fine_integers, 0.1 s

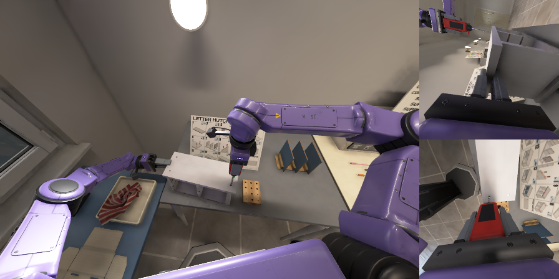R 368 -147 339, -1 0 -100, 95 -31 0, 46. L 531 119 164, -24 -97 0, 0 0 -100, 16. Base. Head -10 48. Camera 127 -14 761, 66 -12 -74, -17 -98 0
36841,-14745,33919,-25434,-18436,100,4610,53078,11919,16396,-2546,-20883,20957,1562,0,0,0,-1758,8388

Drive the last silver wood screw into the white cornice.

36858,-14745,33806,-25433,-18437,110,3602,53088,11914,16285,-2539,-20894,20944,0,-1,-1,3,-1751,8389
